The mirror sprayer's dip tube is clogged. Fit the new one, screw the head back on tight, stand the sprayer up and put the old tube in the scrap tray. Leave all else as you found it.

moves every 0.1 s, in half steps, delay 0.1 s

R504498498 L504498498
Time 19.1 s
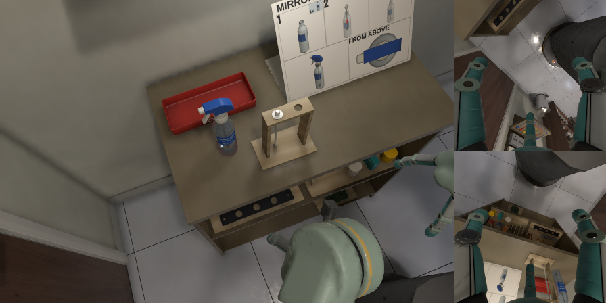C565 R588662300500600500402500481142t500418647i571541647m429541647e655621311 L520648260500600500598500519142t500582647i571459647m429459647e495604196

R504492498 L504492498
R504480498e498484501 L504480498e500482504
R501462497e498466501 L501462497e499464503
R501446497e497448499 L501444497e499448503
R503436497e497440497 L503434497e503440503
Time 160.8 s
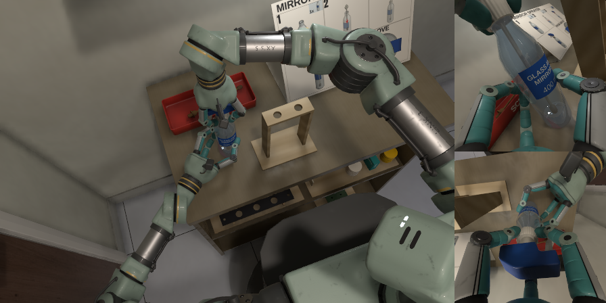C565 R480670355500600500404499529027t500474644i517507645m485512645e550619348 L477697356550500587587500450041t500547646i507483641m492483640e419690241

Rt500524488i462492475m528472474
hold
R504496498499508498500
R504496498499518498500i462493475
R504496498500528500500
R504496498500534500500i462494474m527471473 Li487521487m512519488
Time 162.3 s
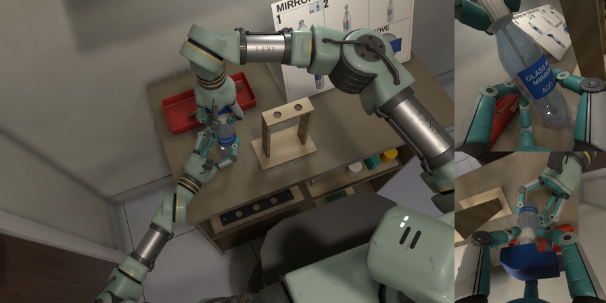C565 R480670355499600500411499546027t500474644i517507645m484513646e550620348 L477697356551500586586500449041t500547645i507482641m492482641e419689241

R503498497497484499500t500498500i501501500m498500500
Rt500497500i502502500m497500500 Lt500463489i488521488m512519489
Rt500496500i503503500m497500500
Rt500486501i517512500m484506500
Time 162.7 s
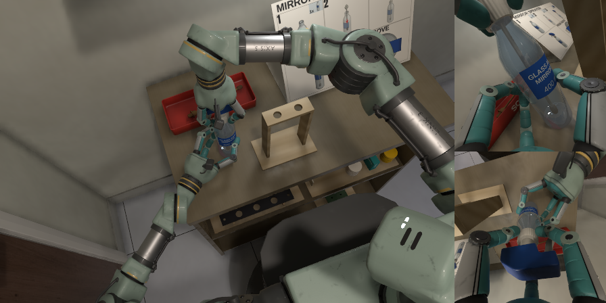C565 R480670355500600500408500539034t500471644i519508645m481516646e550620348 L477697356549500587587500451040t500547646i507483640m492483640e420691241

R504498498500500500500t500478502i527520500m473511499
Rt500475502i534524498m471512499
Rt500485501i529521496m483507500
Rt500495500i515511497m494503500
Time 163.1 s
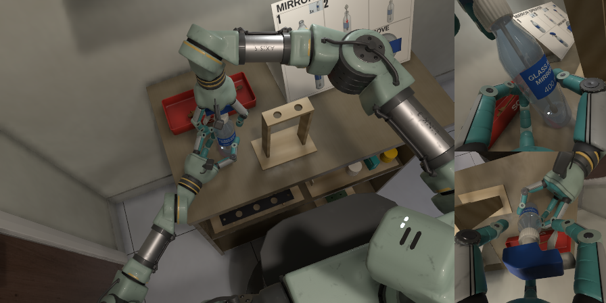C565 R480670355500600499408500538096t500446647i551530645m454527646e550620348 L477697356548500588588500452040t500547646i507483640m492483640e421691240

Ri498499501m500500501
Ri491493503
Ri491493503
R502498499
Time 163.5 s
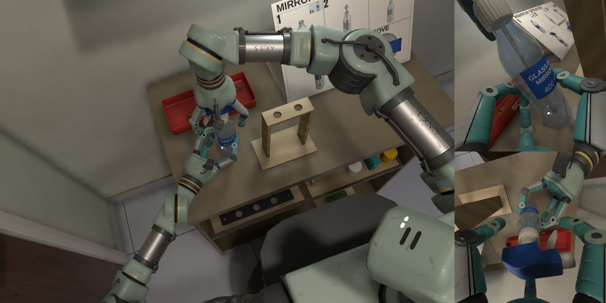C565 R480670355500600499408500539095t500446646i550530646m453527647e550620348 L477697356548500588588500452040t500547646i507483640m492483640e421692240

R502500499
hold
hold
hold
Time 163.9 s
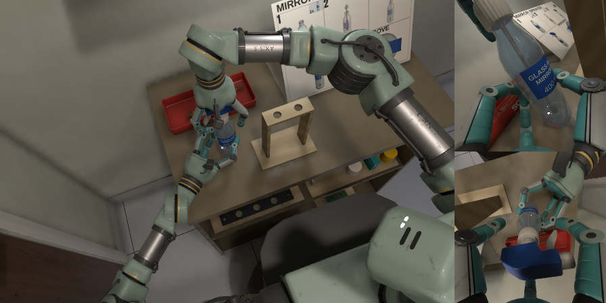C565 R480670355500600500408500539092t500446646i547527647m454527647e549620348 L477697356548500588588500452040t500547646i507483640m492483640e421692240

Rt500494500i505503500m495503500 Lt500464489i487518488m512517489
Rt500485500i512507500m487507500 Lt500476496i498512497m501511498
Rt500478500i519511500m481511500 Lt500502502i526495508m474495508
Rt500478500i520511499m480511499 Lt500522502i548482508m452482508
Rt500485499i513508499 Lt500524500i554480504m448480504
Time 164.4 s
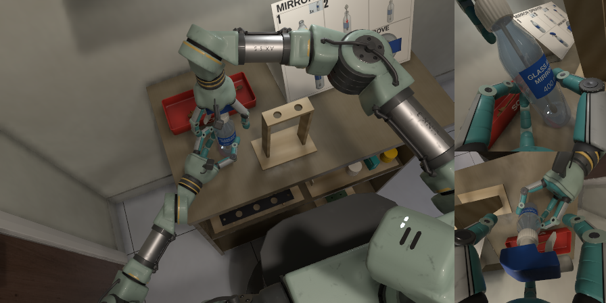C565 R480670355500600499408500539134t500425647i565537647m435537647e549620348 L477697356548500588588500452065t500552648i526478647m473478647e421692240

Rt500494500 Lt500522498i541484498m460484498
Rt500498500 Lt500508498i517494497m483494497
Li504500499m496500499
Lt500499500
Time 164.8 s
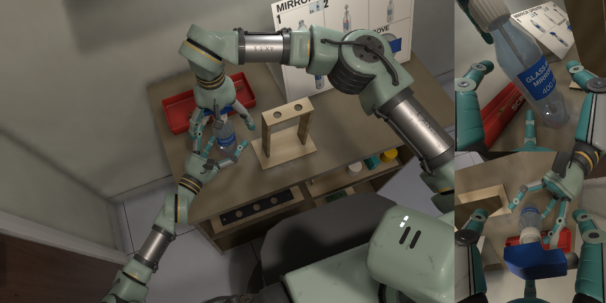C565 R480671355500600499408500539142t500418647i571541646m429541646e549620348 L477697356548500588588500452130t500572646i563463646m437463646e421692240

L504496498t500499500
hold
hold
hold
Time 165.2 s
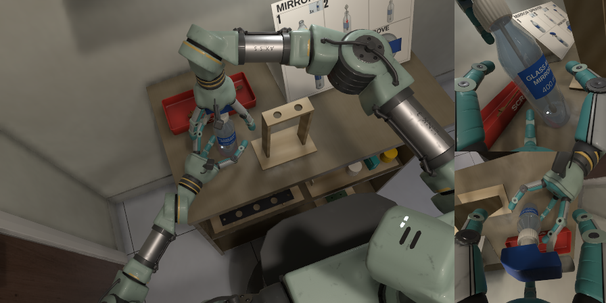C565 R480670355500600499408500539142t500417646i571541646m429541646e549620348 L477697356548500588588500452127t500571646i562464646m438464646e421692240

hold
R504494498
R506478498
R506458498
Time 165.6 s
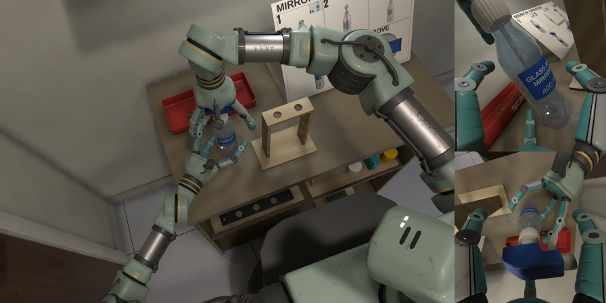C565 R480670355500600499408500539142t500417646i571541646m429541646e549620348 L477697356548500588588500452127t500571646i562464646m438464646e421692240

R506434498
R506420498
R506410498
R507412497
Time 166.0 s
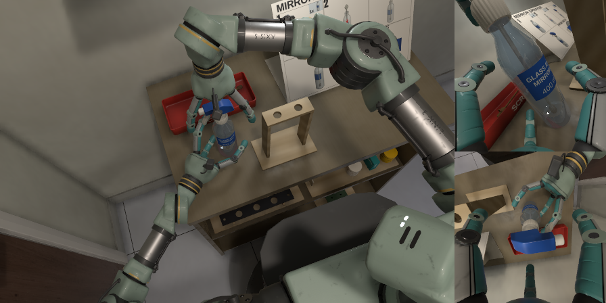C565 R480659355500600500408500539142t500417646i571541646m429541646e549613346 L477697356548500588588500452127t500571646i562464646m438464646e421692240

R513426499500494500500
R523442499500488500500
R550454494500480500500 L499498492
R575458488501476502500 L494498485
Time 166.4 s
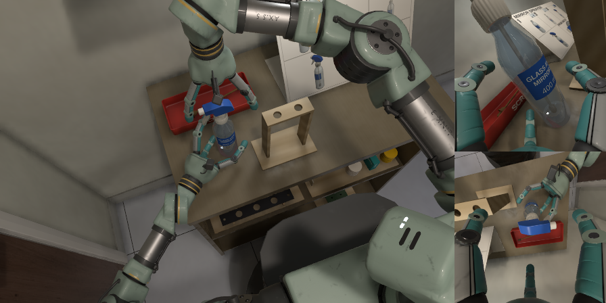C565 R483646355500600500406500533142t500417646i571541646m429541646e551603343 L477697356548500588588500452127t500571646i562464646m438464646e421692240

R600462484501474502500 L489496474
R610468482500474500500 L484494468
R607476486499474498500 L481492460
R600482486499474498500 L476490458
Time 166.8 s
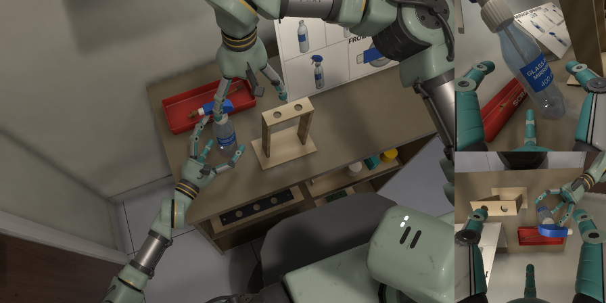C565 R498641353499600500402499520142t500417646i571541646m429541646e565600348 L474697352548500588588500452127t500571646i562464646m438464646e419690237

R596484486499472498500e584498524 L473490457
R595484484500472500500 L470490460
R599486482500472500500 L473490461
R602488484500474500500 L475488461498500501500
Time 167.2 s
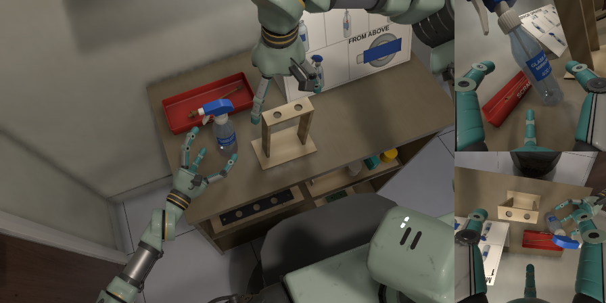C565 R514639350499600500400499503142t500417646i571541646m429541646e581598353 L469696345548500588588500452127t500571646i562464646m438464646e416684230

R602488484499474498500 L475486461494500502500
R600488484499474498500 L473484461493500505500
R599488482499472498500 L470480465495500504500
R600492480497472499500 L466478466494500502500
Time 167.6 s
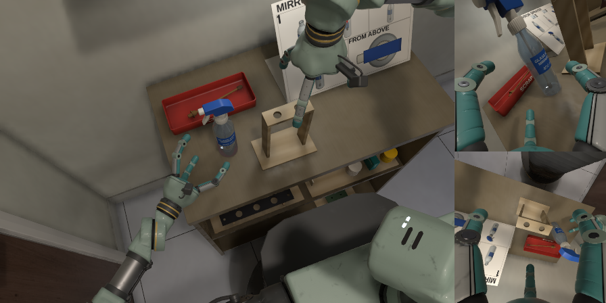C565 R534637347500600501401500485142t500417646i571541646m429541646e601598354 L463694338548504588588500452127t500571646i562464646m438464646e412673222

R594494482497474499500 L466478471494500502500
R587496485500478500500 L470478474494500502500
R571496488500482500500 L477482477495500504500
R554498490500484500500 L482484482
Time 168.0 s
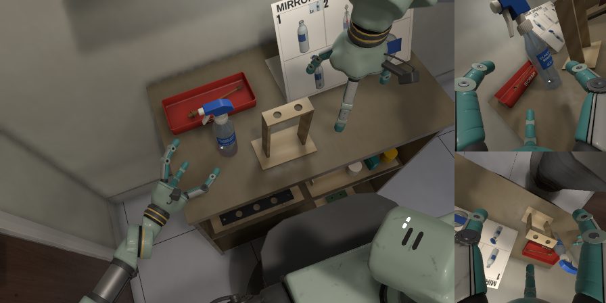C565 R547636345499600500404499472142t500417646i571541646m429541646e613598353 L458691334548507587588500452127t500571646i562464646m438464646e409665219

R532498493
hold
R506498498
hold
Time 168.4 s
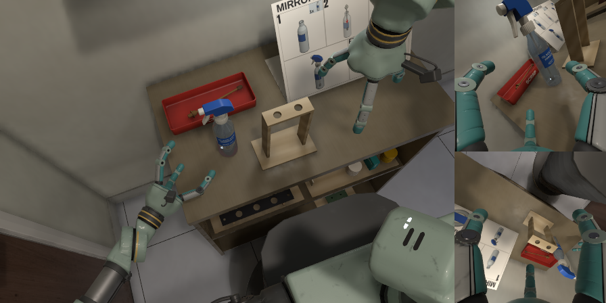C565 R552636344500600500406500467142t500417646i571541646m429541646e619598352 L456689332548508587588500452127t500571646i562464646m438464646e408659218

hold
hold
hold
L505496496
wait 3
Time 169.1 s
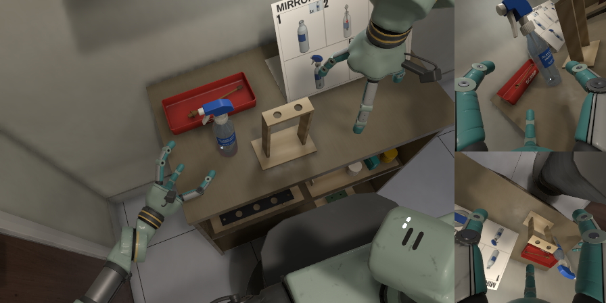C565 R553636344500600500406500467142t500417646i571541646m429541646e619598351 L456689332548508587588500452127t500571646i562464646m438464646e408659218

hold
hold
hold
hold
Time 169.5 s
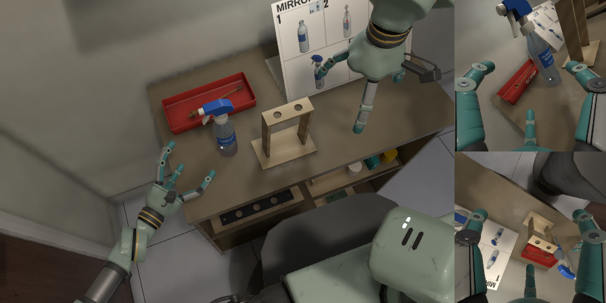C565 R553636344500600500406500467142t500417646i571541646m429541646e619598351 L456689332548508587588500452127t500571646i562464646m438464646e408659218

hold
hold
hold
hold
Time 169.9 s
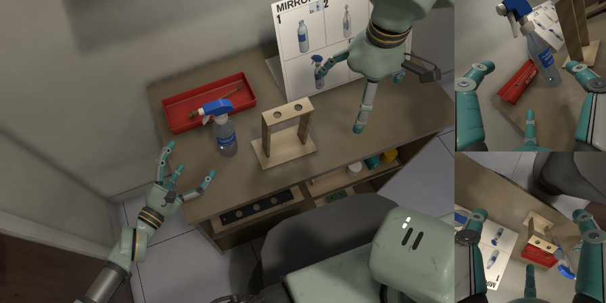C565 R553636344500600500406500467142t500417646i571541646m429541646e619598351 L456689332548508587588500452127t500571646i562464646m438464646e408659218

done
